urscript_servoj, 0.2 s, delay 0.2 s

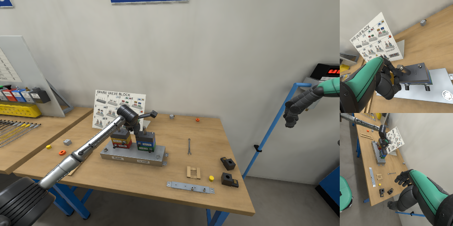R joints 96 113 -50 132 123 -85 -2, 269 -331 445, -1 0 -100, 87 50 -1, 62, tips 15 8 124, 21 85 125, 4 85 125, -13 85 122, -28 88 109. L joints 56 20 -50 81 23 -81 50, 620 104 162, -1 0 -100, -99 -16 1, 0, tips 17 -36 106, 19 -57 108, 7 -44 67, -9 -40 59, -21 -40 53. Torso joints 320. Base. Camera 116 -10 599, 85 -10 -52, -11 -99 1
servoj([1.6706, 1.9639, -0.8680, 2.2959, 2.1383, -1.4774, -0.0357]) # right
rq_move(91) # right
set_thumb([0.015, 0.008, 0.124]) # right
set_index([0.021, 0.085, 0.125]) # right
set_middle([0.004, 0.085, 0.125]) # right
set_ring([-0.013, 0.085, 0.122]) # right
set_little([-0.028, 0.088, 0.109]) # right
servoj([0.9834, 0.3578, -0.8669, 1.4103, 0.3964, -1.4221, 0.8672]) # left
rq_move(255) # left
set_thumb([0.017, -0.036, 0.106]) # left
set_index([0.019, -0.057, 0.108]) # left
set_middle([0.007, -0.044, 0.067]) # left
set_ring([-0.009, -0.040, 0.059]) # left
set_little([-0.021, -0.040, 0.053]) # left
set_torso([0.320])
set_base([0.000, 0.000, 0.0000])

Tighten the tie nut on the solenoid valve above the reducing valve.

servoj([1.6718, 1.9658, -0.8678, 2.2968, 2.1397, -1.4777, -0.0364]) # right
rq_move(90) # right
set_ring([-0.013, 0.086, 0.122]) # right
servoj([0.9719, 0.3875, -0.8616, 1.4337, 0.4507, -1.3712, 0.7705]) # left
set_thumb([0.021, -0.055, 0.094]) # left
set_index([0.023, -0.037, 0.094]) # left
set_middle([0.007, -0.045, 0.063]) # left
set_ring([-0.010, -0.042, 0.057]) # left
set_little([-0.021, -0.041, 0.052]) # left
set_base([0.000, 0.000, -0.0003])
